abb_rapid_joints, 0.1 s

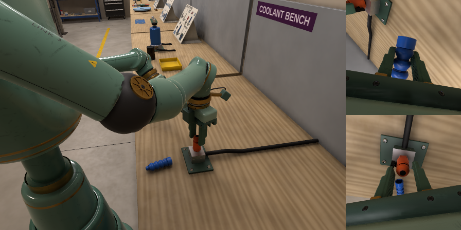R joints 48 4 -69 61 75 -99 -117, 453 -28 955, 0 0 -100, 33 -94 0, 35. L joints -3 11 -6 101 57 -75 42, 414 165 960, 46 -46 -76, -16 80 -58, 31. Torso joints 549. Base. Camera 272 -537 1388, 17 82 -54, 97 -23 -3
T_ROB_R: MoveAbsJ [47.7,4.0,-68.6,61.0,74.7,-98.6,-117.3], vmax, fine, tool0;
T_ROB_R: g_MoveTo 34.7;
T_ROB_L: MoveAbsJ [-3.4,11.0,-6.5,100.9,57.2,-74.7,42.3], vmax, fine, tool0;
T_ROB_L: g_MoveTo 30.8;
Set_torso [548.6];
Set_base [0.0,0.0,0.0];

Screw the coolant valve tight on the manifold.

T_ROB_R: MoveAbsJ [48.1,4.4,-69.5,61.3,75.3,-98.4,-127.0], vmax, fine, tool0;
T_ROB_L: g_MoveTo 0.1;
Set_base [0.2,0.0,0.0];
